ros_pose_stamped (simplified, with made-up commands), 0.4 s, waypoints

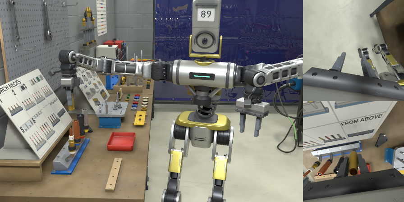R 339 -569 215, 0 0 -100, -95 -30 0, 26. L 375 223 183, 0 0 -100, -46 -89 0, 47. Base. Camera 1493 156 618, -92 -27 -29, -28 96 1
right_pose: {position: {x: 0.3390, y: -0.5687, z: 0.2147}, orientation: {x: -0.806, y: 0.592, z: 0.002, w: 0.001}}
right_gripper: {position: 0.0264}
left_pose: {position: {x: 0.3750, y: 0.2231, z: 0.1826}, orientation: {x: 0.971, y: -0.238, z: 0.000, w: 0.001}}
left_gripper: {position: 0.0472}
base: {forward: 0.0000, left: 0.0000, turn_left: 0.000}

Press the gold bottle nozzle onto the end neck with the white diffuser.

right_pose: {position: {x: 0.4656, y: -0.4970, z: 0.2379}, orientation: {x: -0.806, y: 0.592, z: 0.001, w: 0.001}}
right_gripper: {position: 0.0000}
left_pose: {position: {x: 0.3748, y: 0.2234, z: 0.1825}, orientation: {x: 0.971, y: -0.238, z: 0.000, w: 0.001}}
